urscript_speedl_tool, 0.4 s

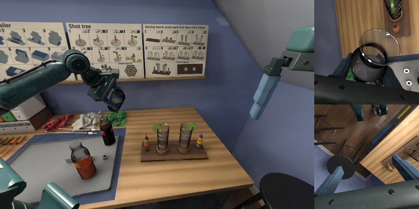R 225 105 143, 0 100 0, -90 0 44, 110. L -170 228 456, 35 84 42, -24 52 -82, 59. Base. Head 26 29. Camera 511, 0 48 88, 100 0 0

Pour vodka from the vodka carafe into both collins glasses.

speedl(in_tool([0.000, 0.000, 0.000, 0.00, 0.00, 0.00]), a=5) # right
rq_move(0) # right
speedl(in_tool([0.147, -0.058, 0.178, 0.16, -0.10, 0.55]), a=5) # left
rq_move(148) # left
set_base([0.000, 0.000, 0.000])
set_head([0.00, 0.00])
